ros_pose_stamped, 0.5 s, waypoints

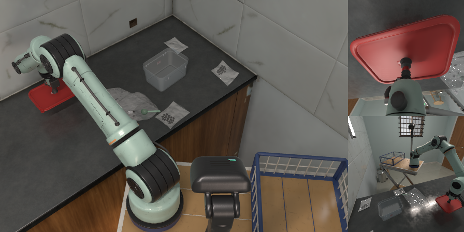R 727 -544 940, 0 0 -100, -71 -71 0, 0. Camera 148 503 2084, 6 -64 -76, -100 -9 0
pose: {position: {x: 0.7266, y: -0.5445, z: 0.9395}, orientation: {x: -0.924, y: 0.381, z: 0.002, w: 0.002}}
gripper: {position: 0.0000}

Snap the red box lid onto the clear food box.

pose: {position: {x: 0.5655, y: -0.6268, z: 0.9791}, orientation: {x: -0.932, y: 0.364, z: 0.001, w: 0.002}}
